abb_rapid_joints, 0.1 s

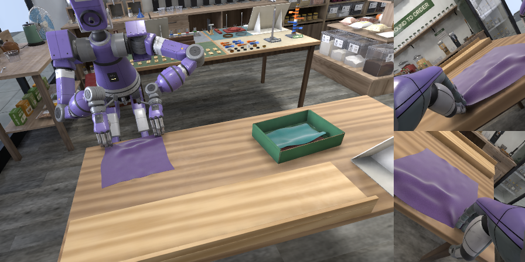R joints 58 13 -43 116 7 -103 46, 477 -25 18, -8 1 -100, 100 1 -8, 36, tips 15 21 124, 21 72 126, 4 72 125, -12 73 121. L joints 98 64 -107 130 -10 -65 101, 493 193 20, 41 -2 -91, -91 3 -41, 0, tips 14 -41 125, 20 -50 125, 4 -47 126, -13 -47 122. Torso joints 378. Base. Camera 1449 221 658, -81 14 -57, 22 97 -7
T_ROB_R: MoveAbsJ [58.2,13.2,-42.8,116.1,7.1,-103.3,45.7], vmax, fine, tool0;
T_ROB_R: g_MoveTo 36.1;
T_ROB_R: Set_thumb [14.9,21.1,124.1];
T_ROB_R: Set_index [21.2,72.5,125.9];
T_ROB_R: Set_middle [4.0,72.1,125.0];
T_ROB_R: Set_ring [-12.5,73.0,121.4];
T_ROB_L: MoveAbsJ [98.3,64.0,-107.5,130.2,-9.9,-64.9,100.9], vmax, fine, tool0;
T_ROB_L: g_MoveTo 0.0;
T_ROB_L: Set_thumb [13.6,-40.5,124.9];
T_ROB_L: Set_index [20.5,-49.5,125.3];
T_ROB_L: Set_middle [3.8,-47.2,125.5];
T_ROB_L: Set_ring [-12.7,-47.2,121.8];
Set_torso [377.8];
Set_base [0.0,0.0,0.0];

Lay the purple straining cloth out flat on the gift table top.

T_ROB_R: MoveAbsJ [58.3,13.1,-42.7,115.9,7.6,-103.8,45.5], vmax, fine, tool0;
T_ROB_R: g_MoveTo 36.0;
T_ROB_R: Set_thumb [15.0,20.8,124.3];
T_ROB_R: Set_index [20.8,71.9,125.4];
T_ROB_R: Set_middle [4.1,72.3,125.1];
T_ROB_R: Set_ring [-12.5,73.1,121.3];
T_ROB_L: MoveAbsJ [98.3,64.1,-107.4,130.1,-9.8,-64.8,100.8], vmax, fine, tool0;
T_ROB_L: Set_thumb [16.9,-60.5,117.1];
T_ROB_L: Set_index [19.3,-37.1,120.3];
T_ROB_L: Set_middle [4.5,-41.7,122.6];
Set_base [-0.2,-0.1,0.0];
